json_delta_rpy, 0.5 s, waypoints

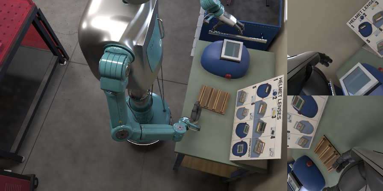R 372 -126 998, 19 98 7, 27 2 -96, 50, tips 15 14 125, 21 80 125, 4 79 125. L 446 276 1119, 13 0 -99, -99 3 -13, 96, tips 15 26 115, 21 -119 116, 4 -119 118. Base. Camera 275 -651 2244, -15 38 -91, 97 24 -6

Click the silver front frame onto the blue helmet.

{"right": {"position": {"x": 0.3, "y": -0.1, "z": -0.2}, "thumb": {"thumb_x": 0.1, "thumb_y": 0.1, "thumb_z": 0.0}, "index": {"index_x": 0.0, "index_y": -0.2, "index_z": 0.0}, "middle": {"middle_x": 0.1, "middle_y": 0.4, "middle_z": 0.1}}, "left": {"position": {"x": -7.8, "y": 1.0, "z": 7.2}, "rotation": {"roll": 0.1, "pitch": -0.7, "yaw": 0.0}, "thumb": {"thumb_x": -0.2, "thumb_y": 0.3, "thumb_z": -0.1}, "middle": {"middle_x": 0.1, "middle_y": 0.5, "middle_z": 0.2}}}
